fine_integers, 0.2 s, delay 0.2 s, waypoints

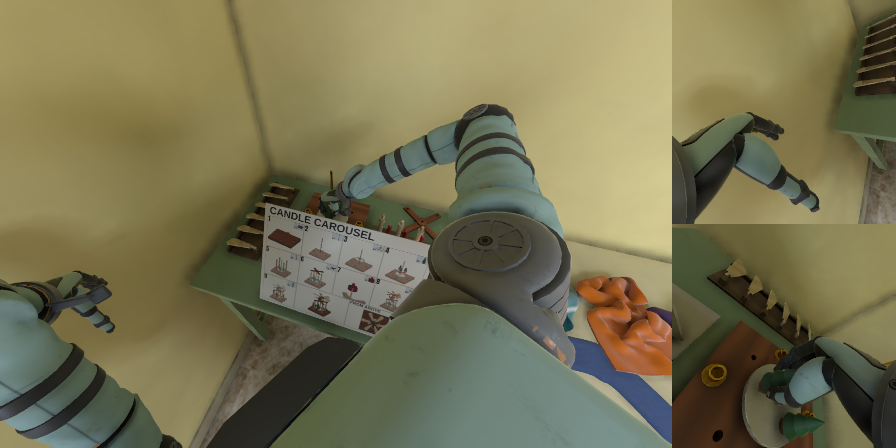R 465 -386 98, -1 -1 -100, 96 28 -1, 17, tips 12 24 105, 20 54 105, 5 55 105. L 441 154 264, 0 0 -100, -100 0 0, 81, tips 13 10 103, 18 -89 104, 3 -90 105. Base. Head -41 49. Camera 72 -53 668, 47 -43 -77, -66 -75 3
46537,-38616,9825,18815,25108,-219,1742,1231,2438,10473,1977,5430,10536,498,5450,10486,44088,15429,26395,22215,-22200,-61,8060,1276,1033,10332,1781,-8903,10426,344,-8951,10525,0,0,0,-7189,8501

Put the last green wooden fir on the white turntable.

46543,-38539,8007,18818,25110,-215,216,1196,2824,10331,1935,5193,10477,500,5333,10454,44058,15466,26401,22219,-22205,-38,8060,1276,1033,10332,1781,-8903,10426,344,-8951,10525,4,0,2,-7065,8518
